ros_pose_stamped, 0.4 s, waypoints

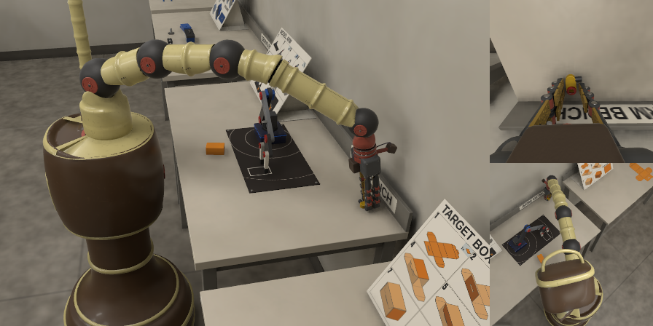R 809 -411 25, 21 1 -98, -5 100 0, 32. Base. Camera 194 -1495 901, 17 83 -53, 98 -20 0
pose: {position: {x: 0.8088, y: -0.4105, z: 0.0251}, orientation: {x: -0.026, y: 0.994, z: 0.003, w: 0.104}}
gripper: {position: 0.0325}
base: {forward: 0.0000, left: 0.0000, turn_left: 0.000}

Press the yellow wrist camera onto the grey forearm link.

pose: {position: {x: 0.8084, y: -0.4108, z: 0.0248}, orientation: {x: -0.026, y: 0.994, z: 0.003, w: 0.103}}
gripper: {position: 0.0004}
base: {forward: 0.0000, left: 0.0001, turn_left: 0.000}
